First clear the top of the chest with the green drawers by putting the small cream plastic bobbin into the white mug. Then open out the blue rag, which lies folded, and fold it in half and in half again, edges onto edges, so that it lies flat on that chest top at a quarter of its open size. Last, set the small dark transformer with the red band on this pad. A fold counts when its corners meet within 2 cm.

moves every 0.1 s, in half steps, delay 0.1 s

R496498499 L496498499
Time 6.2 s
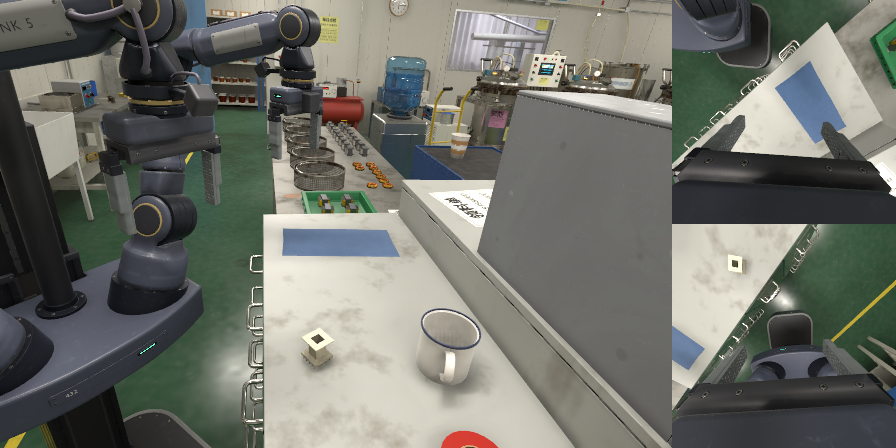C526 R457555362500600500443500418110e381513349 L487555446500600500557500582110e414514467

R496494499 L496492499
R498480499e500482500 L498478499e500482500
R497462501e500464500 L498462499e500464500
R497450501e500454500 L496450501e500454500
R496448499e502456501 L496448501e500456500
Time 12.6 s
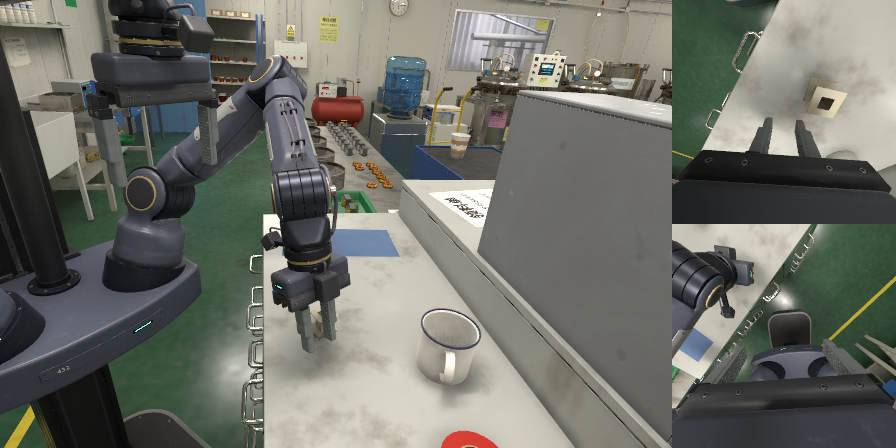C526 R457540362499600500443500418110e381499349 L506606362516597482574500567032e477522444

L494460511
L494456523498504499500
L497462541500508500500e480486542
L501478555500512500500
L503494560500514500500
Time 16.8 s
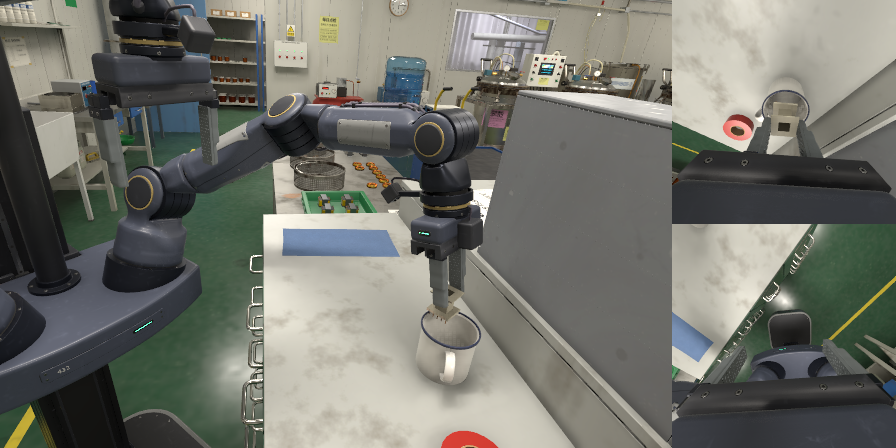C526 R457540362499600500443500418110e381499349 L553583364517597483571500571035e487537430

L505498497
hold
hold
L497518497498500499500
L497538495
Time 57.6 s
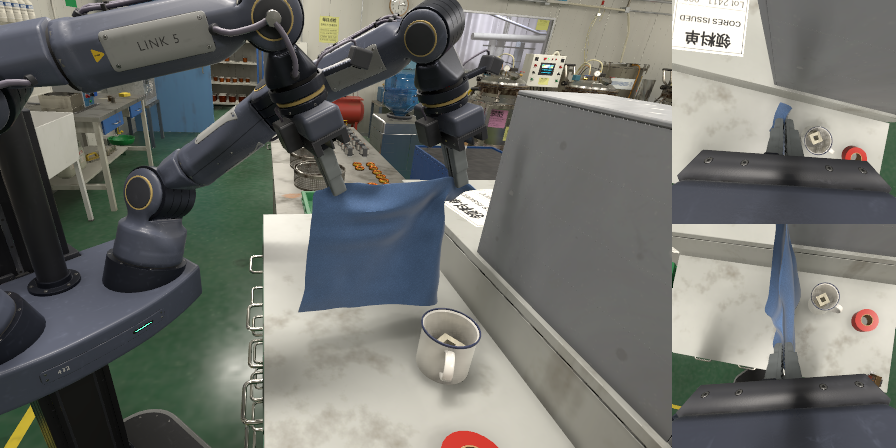C526 R509549377537591518542501409002e413516352 L558549394538591514533500406002e481527433

hold
R496498501500498500500
hold
hold
L496498499
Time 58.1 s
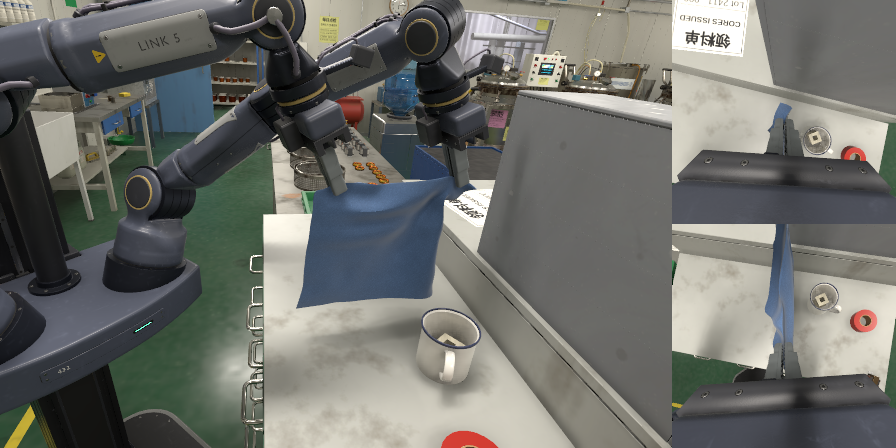C526 R509549377537591518543501410002e413516352 L558549395538591514533500406002e481527433

hold
hold
hold
hold
hold
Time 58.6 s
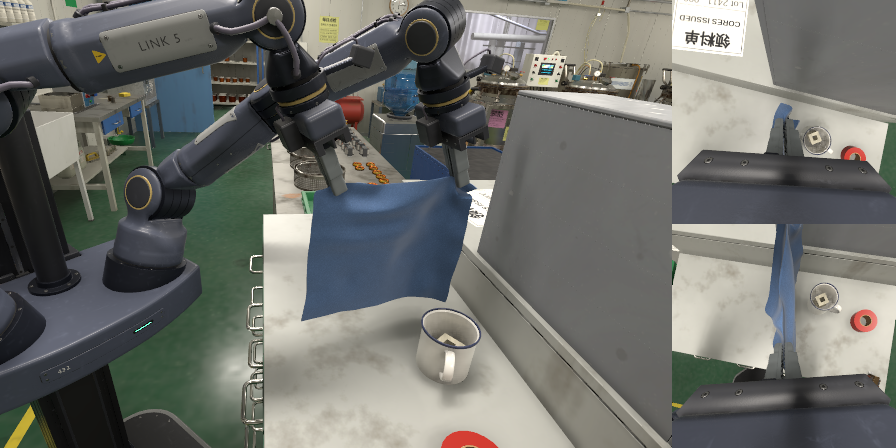C526 R509549378537591518543501409002e413516352 L558549394538591514533500406002e481527433

hold
hold
hold
hold
hold
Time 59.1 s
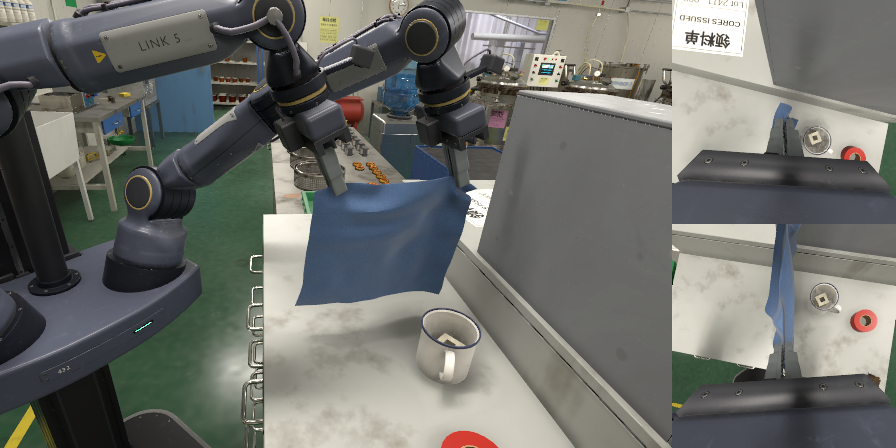C526 R509549378537591518543501409002e413516352 L558549394538591514533500406002e481527433

hold
hold
hold
hold
hold
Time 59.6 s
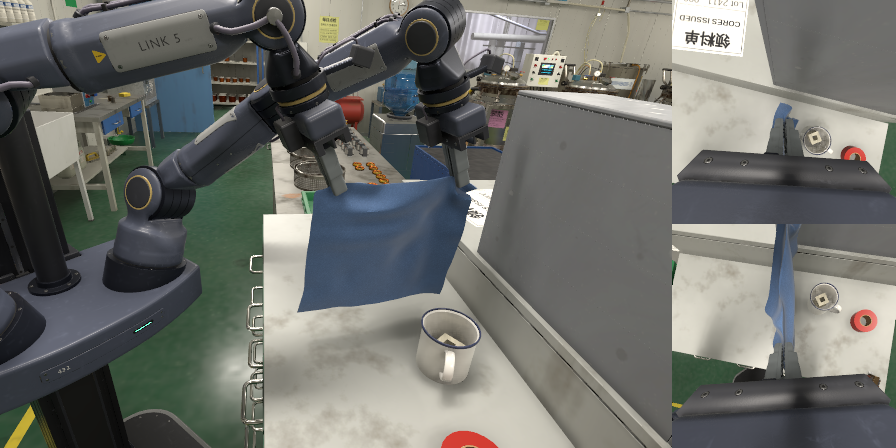C526 R509549378537591518543501409002e413516352 L558549394538591514533500406002e481527433

hold
hold
hold
hold
hold
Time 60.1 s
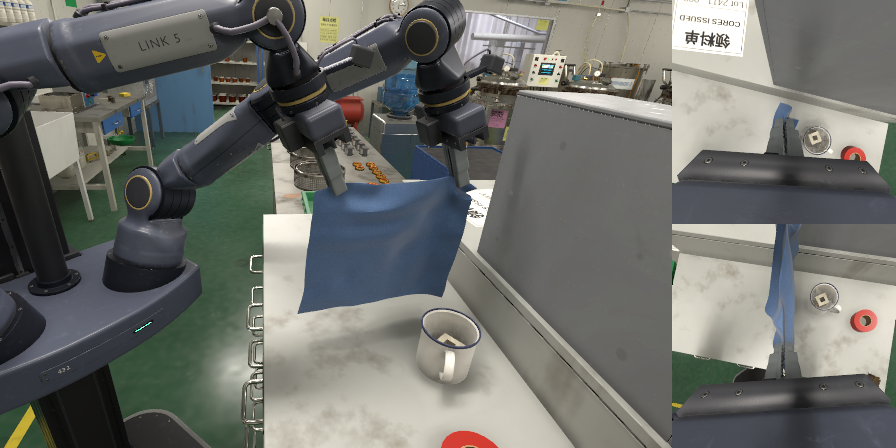C526 R509549378537591518543501409002e413516352 L558549394538591514533500406002e481527433

hold
hold
hold
hold
hold
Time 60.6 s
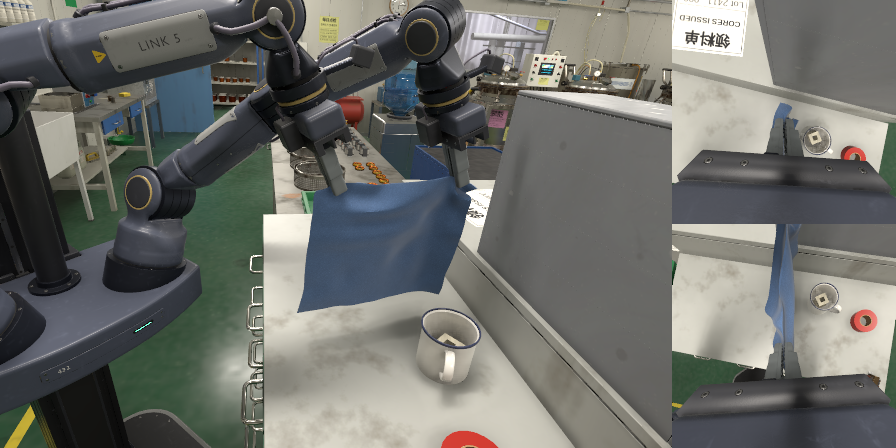C526 R509549378537591518543501409002e413516352 L558549394538591514533500406002e481527433

hold
hold
hold
hold
hold
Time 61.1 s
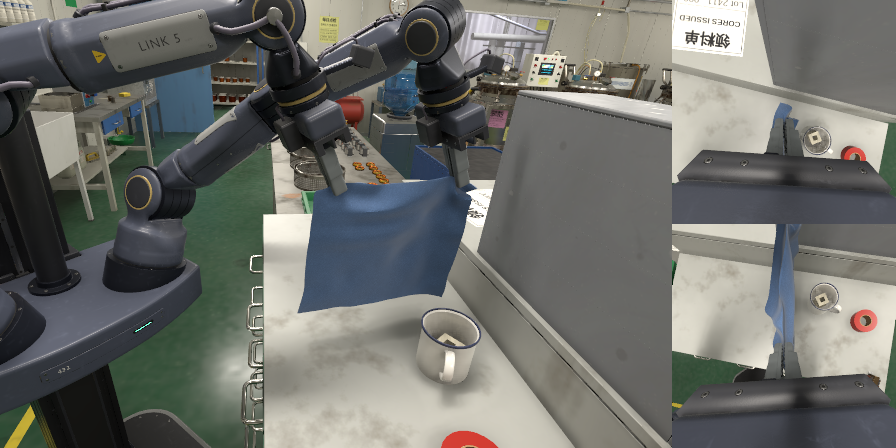C526 R509549378537591518543501409002e413516352 L558549394538591514533500406002e481527433

hold
hold
hold
hold
R492520510 L494520511e507506530
R487542521498500499500 L493542523
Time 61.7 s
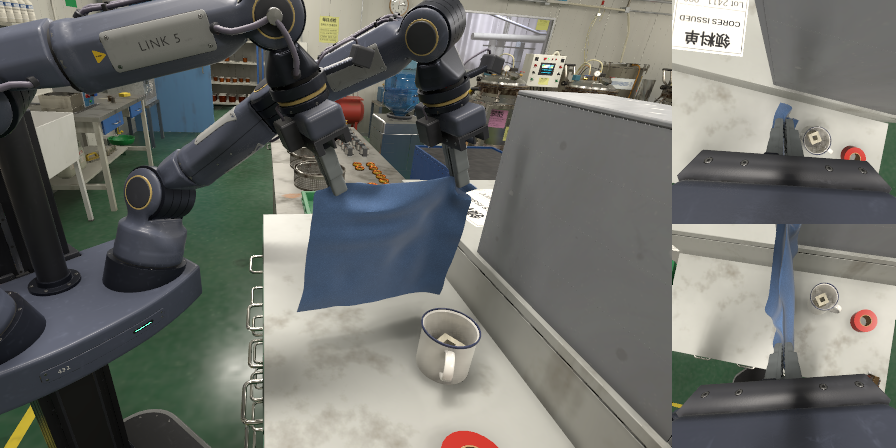C526 R509549378537591518543501409002e413516352 L558549394538591514533500406002e481527433

R482554534 L490552537
R481552540 L484552541
R478550548500500500500 L479550550
R476548555 L477548556497500501500
R474548559 L477546558
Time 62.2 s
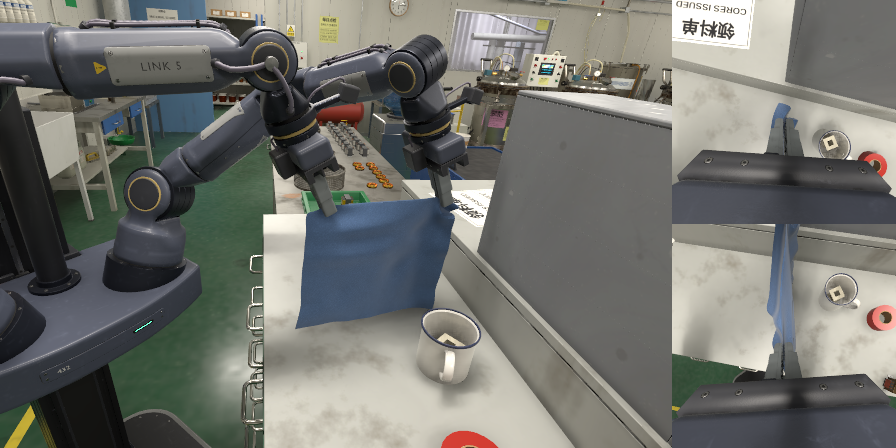C526 R505563388537591517542500409002e408512354 L555563405539591514533500406002e479525455

R477550558 L477548558499500504500e480498561
R478552554 L478552554e482502555
R479554550 L479554552
R479554550 L479554550499500502500
R479556552 L479556552499500504500
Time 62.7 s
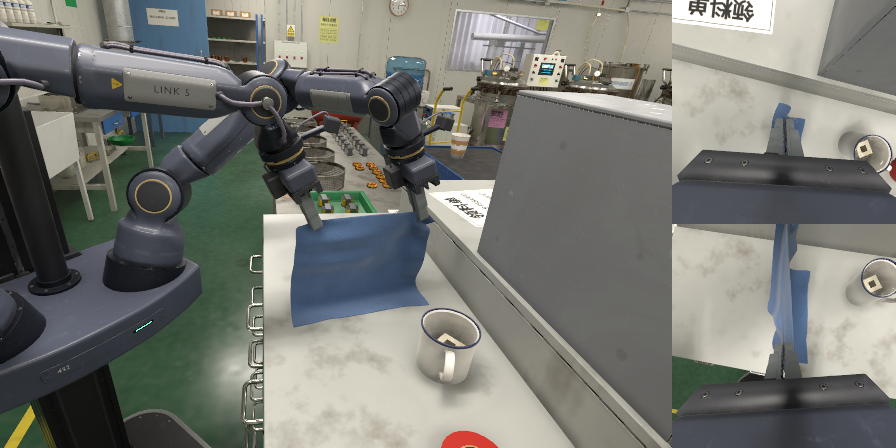C526 R500577402537591517542500409002e408512360 L550577420537592513533500406002e472524469

R478556554 L479556552
R479556550 L479554552499500502500
R480552548 L480550548499500502500
R481550546 L481550546e486506531
R481548546 L481550546499500502500
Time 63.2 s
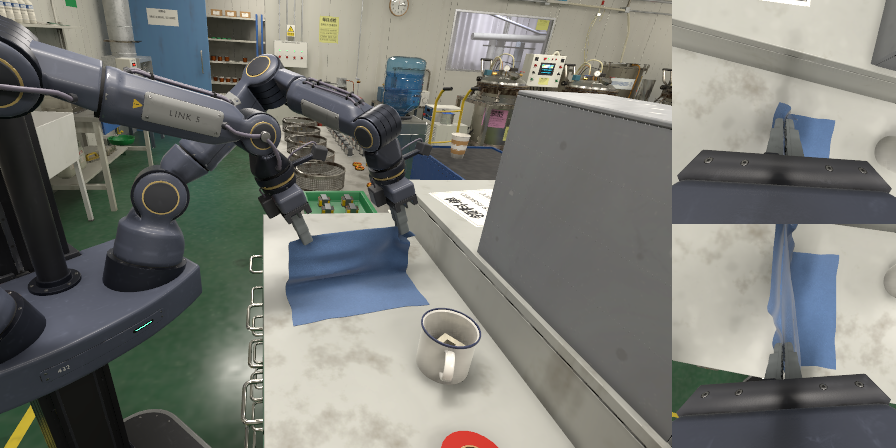C526 R495592416537591517542500409002e410514368 L546592433535593512533500406002e466523477

R481548546 L481548546499500504500
R481548544 L483546547
R481548544 L481548544
R482542542 L482542542
R483534539 L483532539
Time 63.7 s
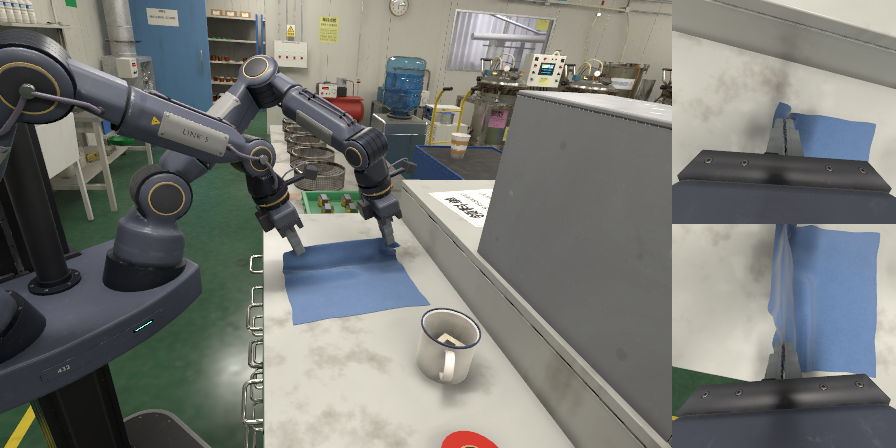C526 R492604427537591517542500409002e412517376 L542604444533594512533500406002e463524482

R484528537 L486526535
R485524533 L486524535
R485522533 L485522533e489508520
R486518529 L486518529e490508518
R491510520 L492510518
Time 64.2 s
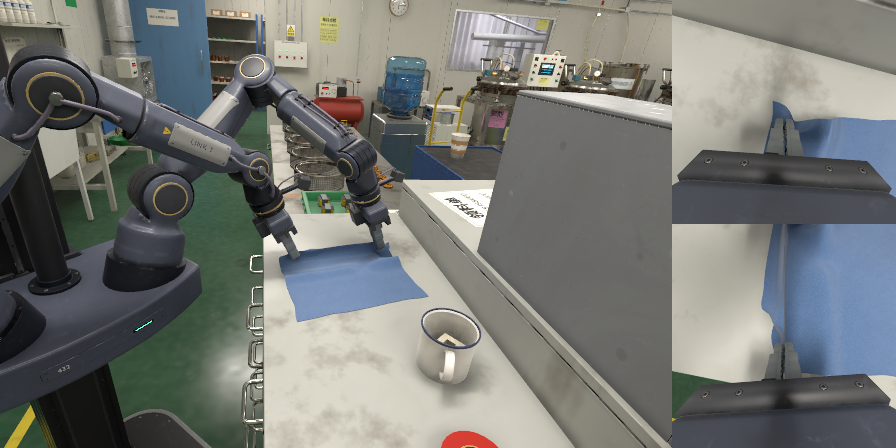C526 R488612437537591517542500409002e412521385 L538613454533594511533500406002e459525488

hold
R496500499
hold
R496500499500500500540 L496498501499500502540
R496500505500500500540 L494498504499500502540
